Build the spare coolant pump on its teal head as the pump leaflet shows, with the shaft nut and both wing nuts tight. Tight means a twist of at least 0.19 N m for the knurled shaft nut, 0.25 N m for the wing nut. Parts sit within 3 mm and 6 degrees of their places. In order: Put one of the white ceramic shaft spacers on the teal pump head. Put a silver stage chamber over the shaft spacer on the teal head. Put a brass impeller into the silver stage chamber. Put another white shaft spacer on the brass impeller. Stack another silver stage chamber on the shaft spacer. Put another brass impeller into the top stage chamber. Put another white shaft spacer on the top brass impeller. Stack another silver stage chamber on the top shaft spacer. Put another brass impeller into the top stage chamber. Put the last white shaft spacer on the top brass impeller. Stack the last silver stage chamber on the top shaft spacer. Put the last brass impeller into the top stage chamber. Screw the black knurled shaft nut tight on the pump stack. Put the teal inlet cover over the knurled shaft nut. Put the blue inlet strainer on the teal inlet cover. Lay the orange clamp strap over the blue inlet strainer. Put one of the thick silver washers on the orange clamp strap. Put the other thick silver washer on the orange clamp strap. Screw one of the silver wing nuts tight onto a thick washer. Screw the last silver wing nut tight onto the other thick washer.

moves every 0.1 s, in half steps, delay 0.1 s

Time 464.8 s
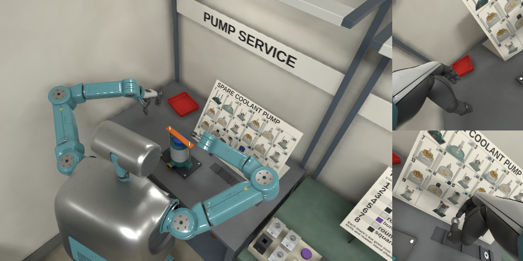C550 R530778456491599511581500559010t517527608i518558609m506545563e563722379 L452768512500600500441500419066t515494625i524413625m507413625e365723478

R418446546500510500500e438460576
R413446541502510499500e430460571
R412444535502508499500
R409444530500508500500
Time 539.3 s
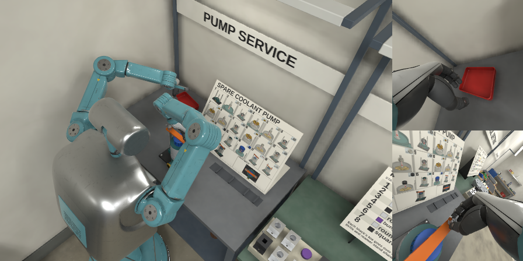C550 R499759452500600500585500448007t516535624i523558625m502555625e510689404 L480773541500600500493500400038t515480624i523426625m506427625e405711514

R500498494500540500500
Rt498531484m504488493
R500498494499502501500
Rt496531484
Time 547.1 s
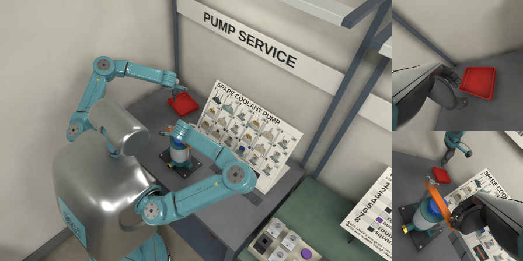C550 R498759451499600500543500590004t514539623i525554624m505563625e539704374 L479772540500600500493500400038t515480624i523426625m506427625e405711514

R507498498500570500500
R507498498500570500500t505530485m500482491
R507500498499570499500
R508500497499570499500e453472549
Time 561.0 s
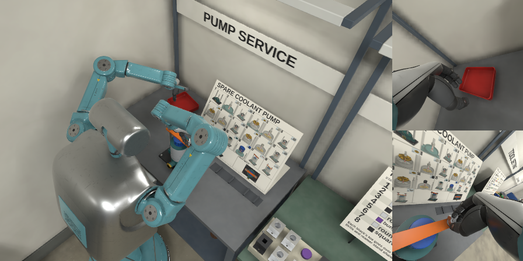C550 R499758452500600500600500490007t513535623i523559625m502554625e515689399 L480773540500600500493500400038t515480624i523426625m506427625e405711514

R500500497500502500500t507530486
hold
hold
R497504503500500500500
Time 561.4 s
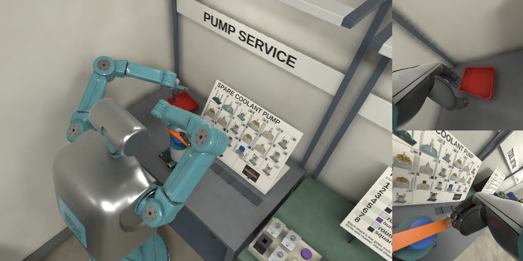C550 R499758451500600500599500489000t513543621i525557624m508553625e515689398 L480772540500600500493500400038t515480624i523426625m506427625e405711514

hold
R497506503t506524488i497489496m497484491
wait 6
R496506501499518501500
R496506501499544501500
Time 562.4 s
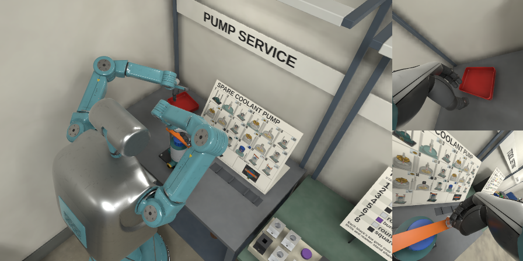C550 R499758451501600500599499489000t512542621i524553623m507552625e515689398 L480772540500600500493500400038t515480624i523426625m506427625e405711515

R497506503499562501500
R496506501500566500500
R496506501500566500500e476506530
R494506500499568501500
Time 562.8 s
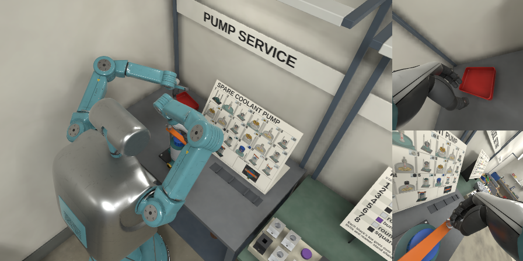C550 R500758451500600500588500453000t508542621i524551623m507554626e511690404 L480773540500600500493500400038t515480624i523426625m506427625e405711515

R494506500499568501500
R493506499499568501500
R492504500500566500500t514524489i497492497m496478489
R490504499501566501500
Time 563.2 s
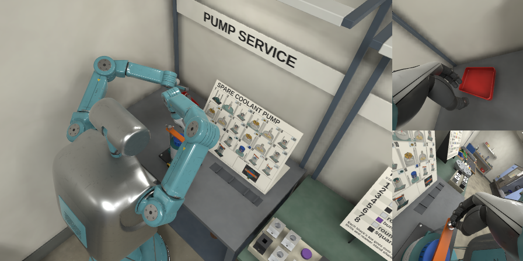C550 R500758452501600500557500418000t503545619i523548621m508557626e509692409 L480773540500600500493500400038t515480624i523426625m506427625e405711514

R489504500501548501500t517522490i498495498m495476487
R487502502500524503500t516519492i499495498m495478489
R486502500t516514496i500498499m495480491
hold
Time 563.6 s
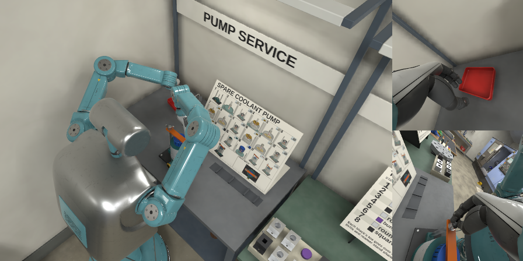C550 R501758451501600500527500404000t500548618i521545621m510557627e509694410 L480773540500600500493500400038t515480624i523426625m506427625e405711514

Rt516511498i500499500m494480492
R487504502500500503500t514510497i500500501m495482492
R487504502500498503500t513499501i501508502m496490494
Rt510483504i502521504m497506497
Rt510473505i504527504m496513499
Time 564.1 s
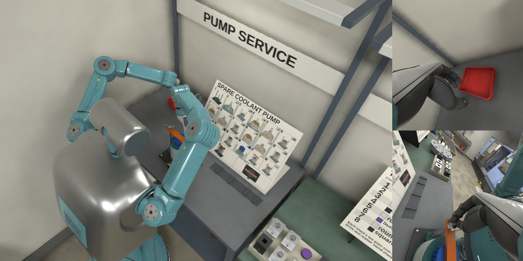C550 R501758451501600500527500404000t501548619i522545622m511558628e509694410 L480773540500600500493500400038t515480624i523426625m506427625e405711514

R487500499500502503500t510470506i502526504m496514498
R493492502t509473504i500513500m496510497
R501482501500502500500t508488502i499505500m499505499
R501476501t505499501i499501500m500501500
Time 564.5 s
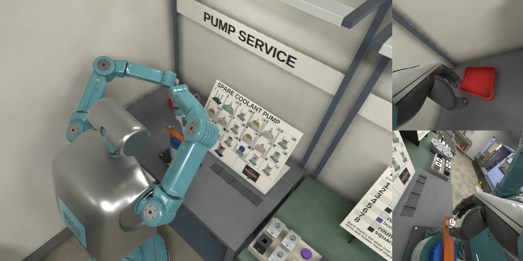C550 R499757451500600500527500404037t511520624i524572625m506573625e509694410 L479773540500600500493500400038t515480624i523426625m506427625e405711514

R500476500t502504500
R500486500m500498500
Rm500499500
hold
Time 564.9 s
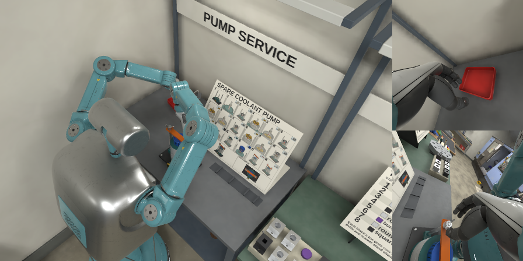C550 R499753452500600500527500404039t515519624i523573625m506574625e508693410 L479772540500600500493500400038t515480624i523426625m506427625e405711514

hold
R503488494
R507478490500498500500
R510480487500488500500
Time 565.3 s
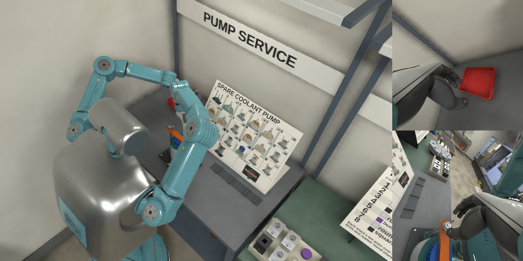C550 R499751451500600500527500404039t515520624i523573625m506573625e509692409 L480773540500600500493500400038t515480624i523426625m506427625e405711514

R510488487500476500500
R511492486500468500500
R512494484500464500500
R512496484500462500500
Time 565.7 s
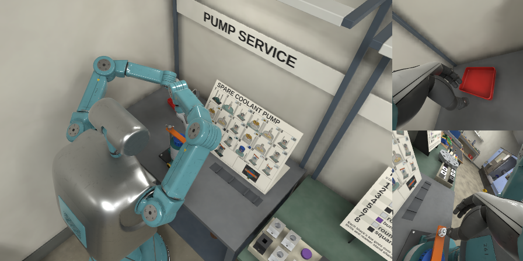C550 R502749448500600500544500410038t515520624i523573625m506573625e510690405 L480773540500600500493500400038t515480624i523426625m506427625e405711514

R512496484499462499500
R511496483499462499500
R511496483500462500500
R512498484500464500500e516492469
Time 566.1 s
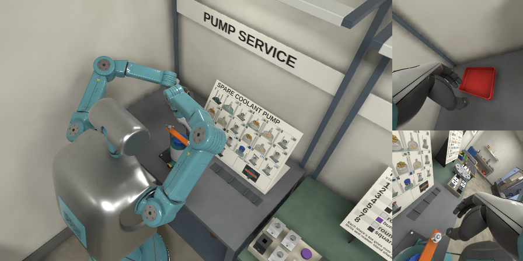C550 R504748444500600500567500426038t515520624i523573625m506573625e514689400 L480773540500600500493500400038t515480624i523426625m506427625e405711514

R514498483500464500500e514490466
R511498483500462500500e509486462
R511498483500462500500e504482459
R514498483500462500500e509486459
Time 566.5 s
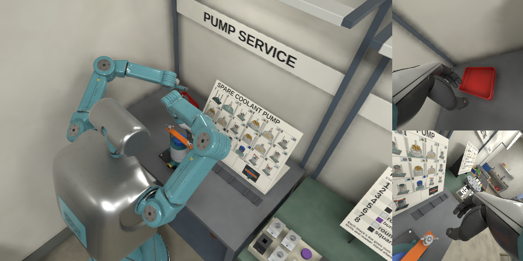C550 R507747441500600500585500447038t515520624i523573625m506573625e517687393 L480773540500600500493500400038t515480624i523426625m506427625e405711514

R514498483500464500500
R512500484500464500500
R511500483500462500500
R511500483500462500500
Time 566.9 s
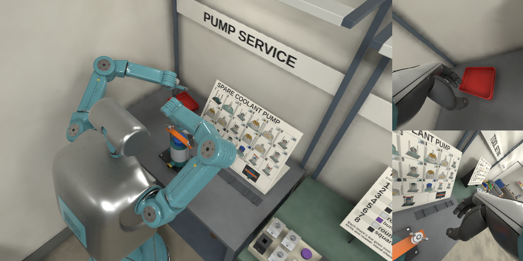C550 R510747437500600500596500472038t515520624i523573625m506573625e520685384 L480773540500600500493500400038t515480624i523426625m506427625e405711514

R512500481500464500500
R514500483500464500500
R512500484500462500500
R512500484500462500500
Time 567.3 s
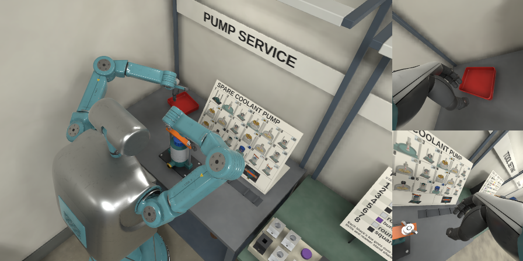C550 R512747434500600500600500500038t515520624i523573625m506573625e526688375 L480773540500600500493500400038t515480624i523426625m506427625e405711514

R512500484500462500500
R514500483499464501500
R512500481499464501500
R512502481500462500500
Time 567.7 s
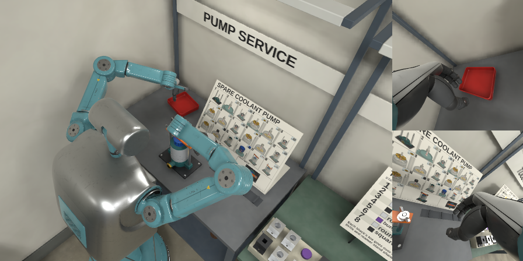C550 R515747430500600500596500527038t515520624i523573625m506573625e532693365 L480773540500600500493500400038t515480624i523426625m506427625e405711514

R512502484500462500500
R512502484500464500500
R514502483500464500500
R512502481500462500500
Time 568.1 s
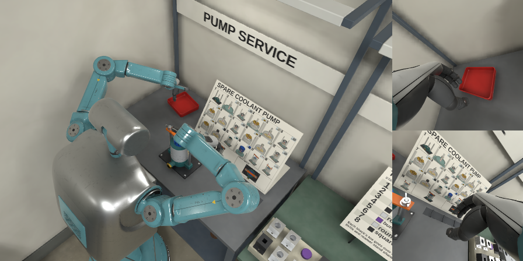C550 R517748426500600500585500552038t515520624i523573625m506573625e537700354 L480773540500600500493500400038t515480624i523426625m506427625e405711514

R512502481500462500500
R512502484500462500500
R512502484500464500500
R512502484500464500500
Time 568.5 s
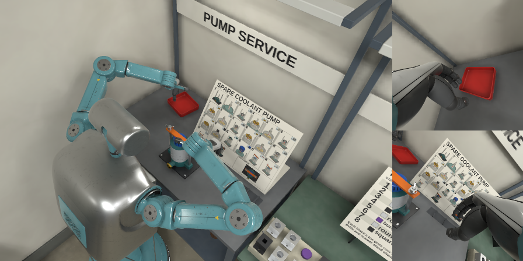C550 R520748423500600500567500574038t515520624i523573625m506573625e540710343 L480773540500600500493500400038t515480624i523426625m506427625e405711514

R511504483500462500500
R512504484500462500500
R512506484499462501500
R512506484499464501500
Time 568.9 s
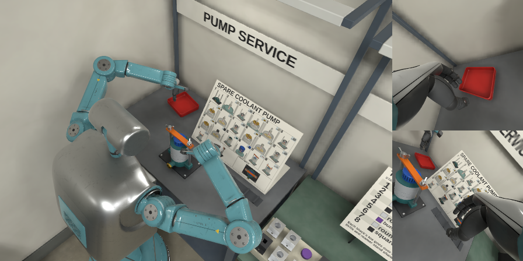C550 R523749419501600500545500589038t515520624i523573625m506573625e540719333 L480773540500600500493500400038t515480624i523426625m506427625e405711514

R511508486500470500500
R510514487500480500500
R507518487
R506514491
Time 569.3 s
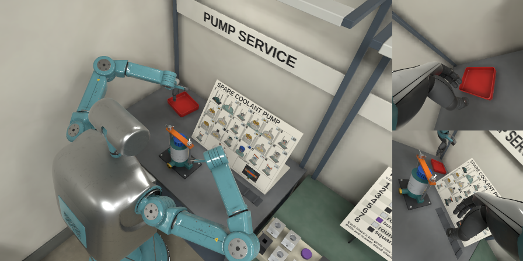C550 R525751416500600500527500596038t515520624i523573625m506573625e539726327 L480773540500600500493500400038t515480624i523426625m506427625e405711514

R503506497500500500500
hold
hold
hold
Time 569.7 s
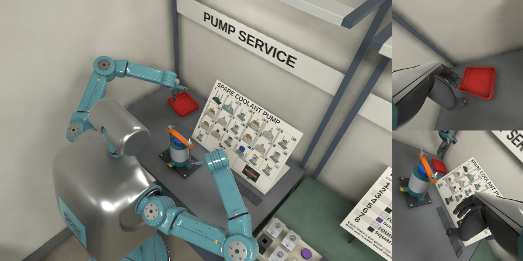C550 R525752416500600500527500596038t515520624i523573625m506573625e539727326 L480773540500600500493500400038t515480624i523426625m506427625e405711514

hold
hold
hold
hold
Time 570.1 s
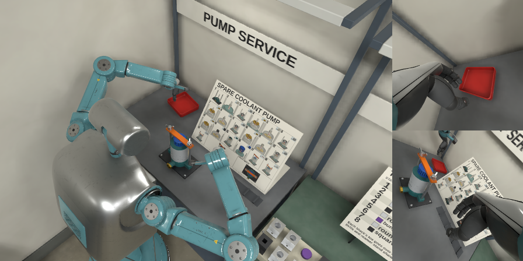C550 R525752416500600500527500596038t515520624i523573625m506573625e539727326 L480773540500600500493500400038t515480624i523426625m506427625e405711514

hold
hold
hold
hold
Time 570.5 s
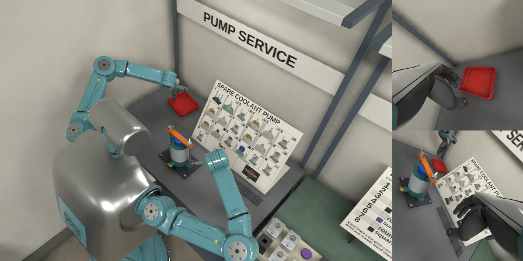C550 R525752416500600500527500596038t515520624i523573625m506573625e539727326 L480773540500600500493500400038t515480624i523426625m506427625e405711514

done
